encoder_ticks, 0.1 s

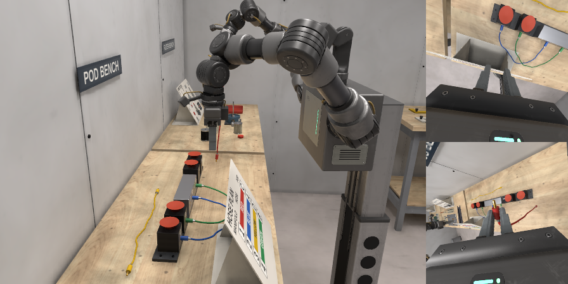R joints 163 57 -123 90 -77 43 -39, 492 -406 558, 47 43 -77, -1 -87 -50, 13. L joints 141 31 -128 100 -76 40 -32, 507 295 375, 0 0 -100, -2 -100 0, 28. Torso joints 831. Base. Camera 518 1307 733, -1 -94 -33, -100 1 0
3897,2695,645,3077,1173,2539,1604,13,3649,2398,595,3181,1180,2505,1684,28,831,0,0,2048

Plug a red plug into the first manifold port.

3897,2695,645,3077,1173,2539,1604,0,3649,2398,595,3182,1180,2505,1685,28,831,0,0,2048
